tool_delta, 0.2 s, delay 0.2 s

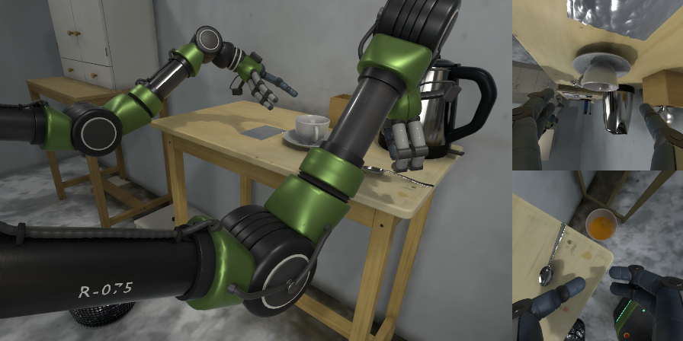R 250 212 497, 21 98 -2, -9 0 -100, 29, tips 0 -24 130, 12 23 130, -12 23 130. L 71 167 830, 74 53 -41, 49 0 87, 121, tips 0 70 145, 12 -69 147, -12 -69 147. Camera 1030, 1 42 91, 100 -2 0

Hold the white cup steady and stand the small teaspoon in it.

R509489504500501497500t500500500i500500501m500500501 L506503514502499502499t500500501i500500500m500500500
